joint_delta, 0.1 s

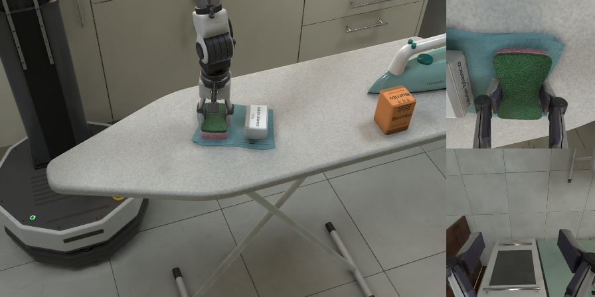R joints 121 0 69 0 -53 0, 679 -247 1124, 0 0 -100, 0 100 0, 96. L joints 107 20 85 -14 -21 151, 564 395 911, 0 -1 -100, -40 -92 1, 48. Torso joints 828. Camera 1566 68 1917, -65 22 -73, 33 94 0

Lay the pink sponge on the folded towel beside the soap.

R500500499500499500500 L496500488509491510499
